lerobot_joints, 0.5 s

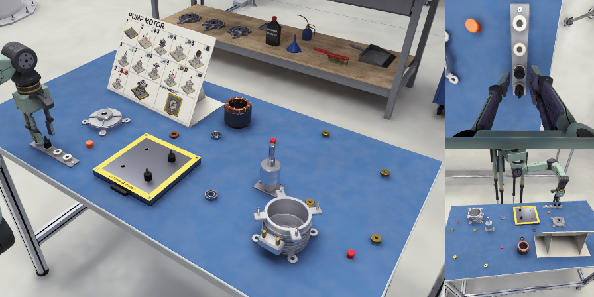R joints -75 101 81 96 78 97 84, 692 223 68, 0 0 -100, -96 29 0, 34. Torso joints 619. Base. Camera -123 -608 796, 75 25 -61, 31 -95 0
{"j1.pos": -75.0, "j2.pos": 100.8, "j3.pos": 81.1, "j4.pos": 96.5, "j5.pos": 78.0, "j6.pos": 97.4, "j7.pos": 84.1, "grip.pos": 29, "t1.pos": 619.2, "forward.pos": 0.0, "left.pos": 0.0, "turn_left.pos": 0.0}

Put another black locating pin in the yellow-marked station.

{"j1.pos": -75.4, "j2.pos": 98.8, "j3.pos": 83.3, "j4.pos": 98.0, "j5.pos": 80.2, "j6.pos": 95.2, "j7.pos": 83.5, "grip.pos": 29, "t1.pos": 619.3, "forward.pos": -0.2, "left.pos": 0.1, "turn_left.pos": 0.0}
